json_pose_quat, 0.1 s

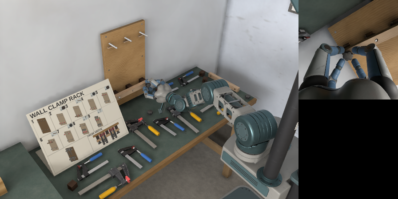R 756 135 122, 99 13 -6, 2 31 95, 37, tips 0 -28 158, 28 0 157, 0 28 157, -29 0 158. Base. Camera -412 940 1119, 65 -45 -61, -57 -82 0
{"arm": {"position": [0.756, 0.135, 0.122], "rotation": [0.526, 0.391, 0.616, 0.437], "gripper": 0.037, "thumb": [0.000, -0.028, 0.158], "index": [0.028, 0.000, 0.157], "middle": [0.000, 0.028, 0.157], "ring": [-0.029, 0.000, 0.158]}, "base": [0.000, 0.000, 0.000]}

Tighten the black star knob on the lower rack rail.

{"arm": {"position": [0.757, 0.134, 0.121], "rotation": [0.526, 0.392, 0.615, 0.438], "gripper": 0.029, "thumb": [0.000, -0.023, 0.158], "index": [0.024, 0.000, 0.157], "middle": [0.000, 0.024, 0.157], "ring": [-0.023, 0.000, 0.158]}}
